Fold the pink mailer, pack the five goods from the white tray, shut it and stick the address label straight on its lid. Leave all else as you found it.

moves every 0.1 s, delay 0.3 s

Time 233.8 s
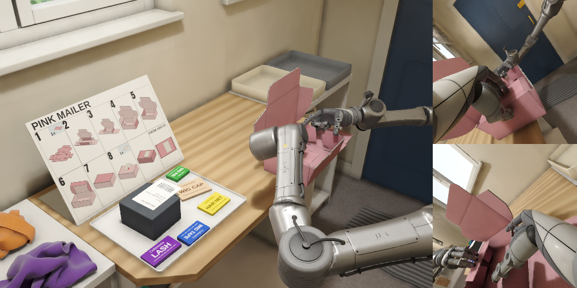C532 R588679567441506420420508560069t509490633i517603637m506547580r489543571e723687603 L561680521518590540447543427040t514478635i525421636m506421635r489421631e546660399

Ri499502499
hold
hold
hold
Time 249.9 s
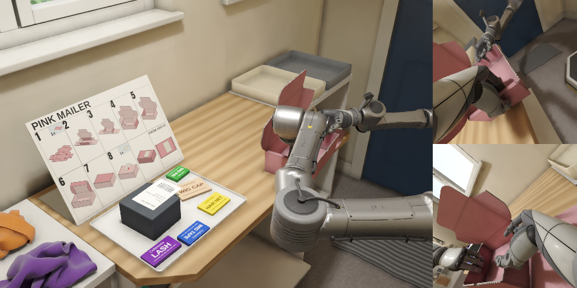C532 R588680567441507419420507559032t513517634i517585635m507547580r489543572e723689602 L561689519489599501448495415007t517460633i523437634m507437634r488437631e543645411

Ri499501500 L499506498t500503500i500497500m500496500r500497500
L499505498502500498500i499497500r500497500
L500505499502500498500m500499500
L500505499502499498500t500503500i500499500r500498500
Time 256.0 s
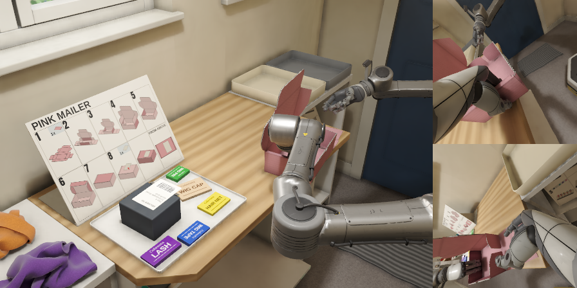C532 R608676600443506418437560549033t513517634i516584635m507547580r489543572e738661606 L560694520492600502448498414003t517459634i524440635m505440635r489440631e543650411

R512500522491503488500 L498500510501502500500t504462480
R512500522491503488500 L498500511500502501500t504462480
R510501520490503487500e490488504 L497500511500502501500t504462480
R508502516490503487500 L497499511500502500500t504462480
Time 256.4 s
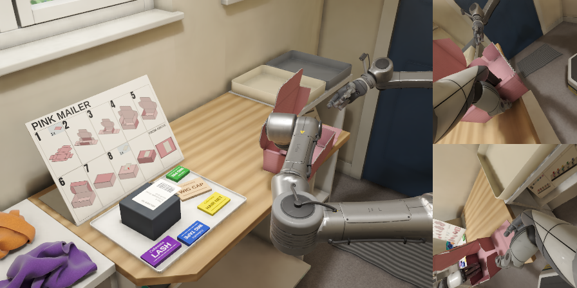C532 R613676611440506421452577542033t513517634i516584635m507547580r489543572e738654606 L559694523493600503446498416003t517459634i524440635m505440635r489440631e543650415

R505503511490502488500 L496499511501502500500t504462480
R502504508489501489500 L497500512501503500500t504462480
R501505505489500489500 L497499511t503462480
R500505505489500489500 L498499511500502501500t503462480
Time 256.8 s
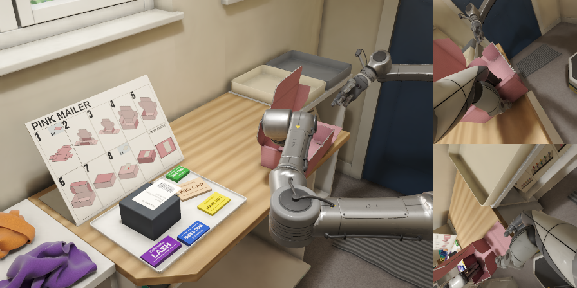C532 R617678619437505422470590531033t513517634i516584635m507547580r489543572e734650608 L558694528493600503443498418003t517459634i524440635m505440635r489440631e543651421

R500505505488500489500 L497499510500502501500t503462480
R500505504488500489500 L497499510500503500500t503462480
R500504504491500490500 L497499509t503462480
R499503503493500492500 L498499508501501501500t503462480r499504498
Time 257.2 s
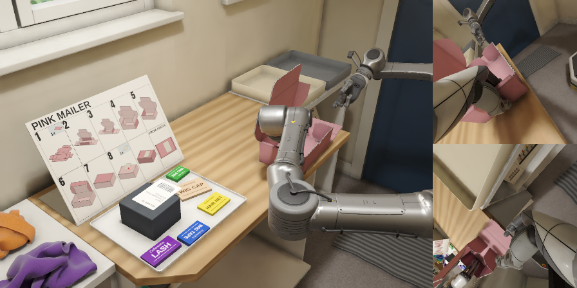C532 R617680622437502422486598514033t513517634i516584635m507547580r489543572e727652610 L556695534493600503440498420003t517459634i524440635m505440635r489440631e543651427

R500502502494500494500 L499499505501501501500t503462480
R500501500496500496500 L500499503t503462480
Lt502462480
L500499499500500500500t502462480
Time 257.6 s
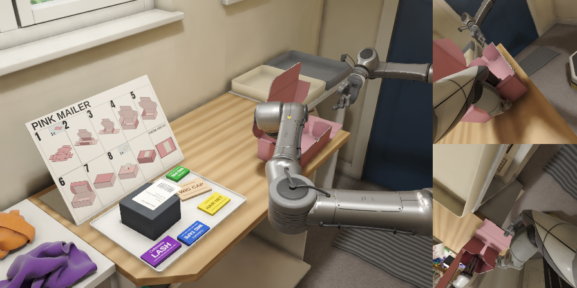C532 R617682624437500422498600501033t513517634i516584635m507547580r489543572e721654611 L555695537493600503438498421003t517459634i524440635m505440635r488441631e544652431

Lt502462480
Lt502462480
R501499499 Lt502462480
L501501499t502462480
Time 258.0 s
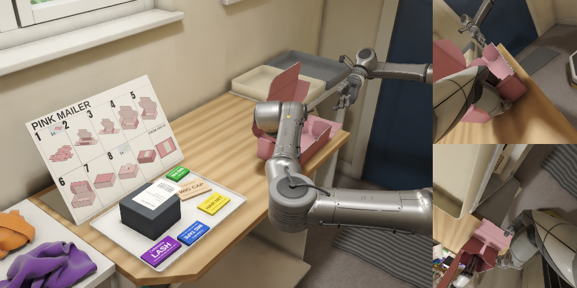C532 R617682624437500422500600500033t513517634i516584635m507547580r489543572e720654611 L555694538493600503438498422003t517459634i524440635m505440635r488441631e544652432

L501504499t501462480
L501506499t501462480
L501508499t501462480r501503499
Lt501462480
Lt501462480
L501509499t501462480
Lt501462480
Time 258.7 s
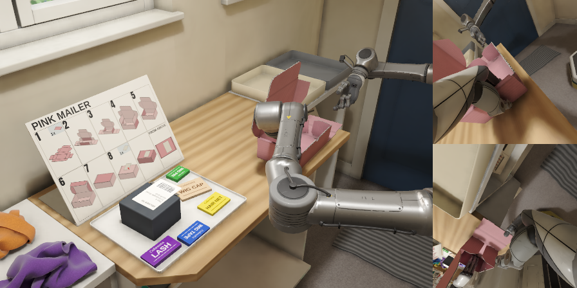C532 R617682624437500422500600500033t513517634i516584635m507547580r489543572e720654611 L555695538492600504438498422003t517460634i524440635m505440634r489441630e544652432

Lt505461480
Lt505461480
Lt505461480
Lt505461480
Lt505461480
Rt499497500i501505501m500500504r500500501 Lt505461480
Rt498489501i503513502m499501521r499498514 Lt505461480
Rt497480501i505518501m498523544r498508539 Lt505461480
Rt497478499i506521499m500558547r498548556 Lt505461480
Rt498485498i506515498m501559529r498567541 Lt505461480
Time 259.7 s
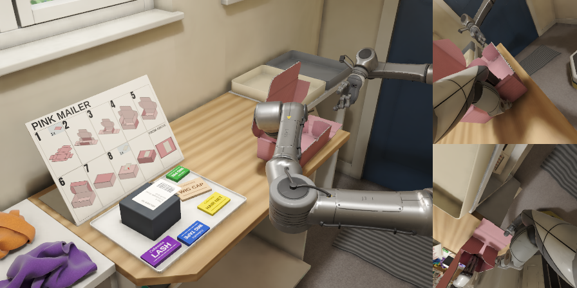C532 R617682624437500422500600500040t512513634i517591637m506546589r489542576e720654611 L555695538492600504438498422003t517460634i524440635m505441634r489441630e544652432

Rm502538507r500555515 Lt505461480
Rm501515499r502524500 Lt505461480
Rr502509498 Lt505461480
R499499499 Lt505461480
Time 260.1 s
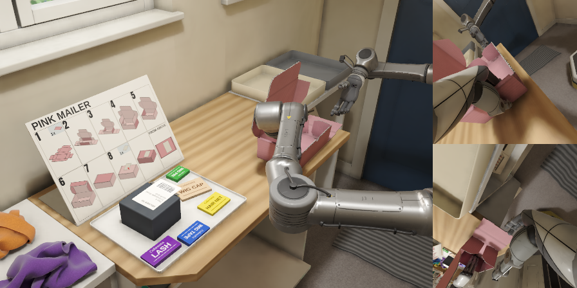C532 R617682624437500422500600500103t509491633i525612635m506607636r487604633e720654611 L555695538492600504438498422003t517460634i524440635m505441634r489441630e544652432

R497501500 Lt505461480
R495503500500499500500 Lt505461479
R493505501500498500500 Lt505461479r500504499
R490506502500498500500 Lt505461480
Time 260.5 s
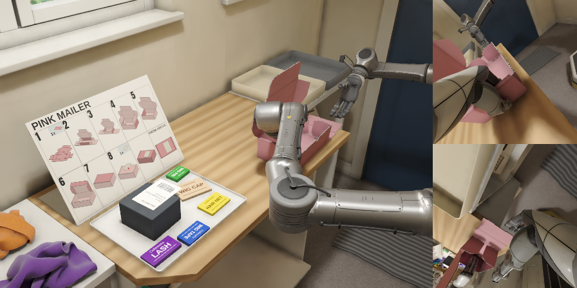C532 R617682624437500422500600500104t509490633i525613635m507613635r489613631e719654611 L555695538492600504438498422003t517460634i524440635m505441634r489441630e544652432

R488507502500498500500 Lt505461480
R487508501500498500500 Lt505461480
R487510497500498500500 Lt505461480
R488509493 L501508499t505461480
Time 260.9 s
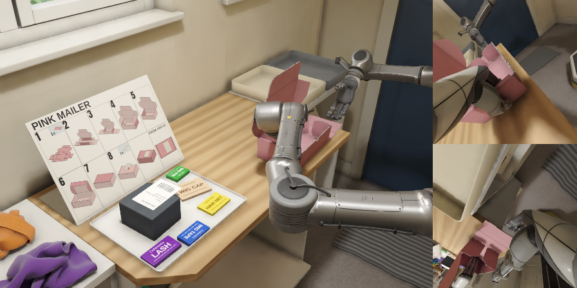C532 R613685625440500420500600500104t509490633i525613635m507613635r489613631e713657612 L555695538492600504438498422003t517460634i524440635m505441634r489441631e544652432

R490506488 Lt505461480
R490503485 Lt505461479
R490500485 Lt505461480
R490497486 Lt505461480r500504498
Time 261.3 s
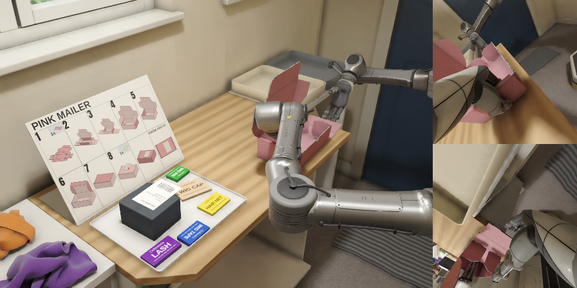C532 R608689622441500419500600500104t509490633i525613635m507613635r489613631e709660612 L555695538492600504438498422003t517460634i524440635m505441634r489441631e544652432

R493491490 Lt505461480
R497486495 Lt505461479
R499483497 Lt505461480
R499482497 Lt505461480
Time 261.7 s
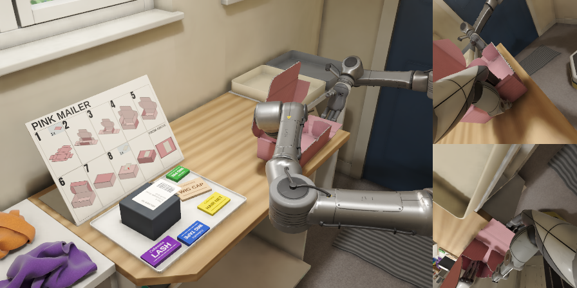C532 R604688617441500419500600500104t509490633i525613635m507613635r489613631e709660612 L555695538492600504438498422003t517460634i524440635m505441634r489441630e544652432

R498482496 Lt505461480
R496483494i499499500e496491501 Lt505461480
R495484493 Lt505461480
R495485493 Lt505461480
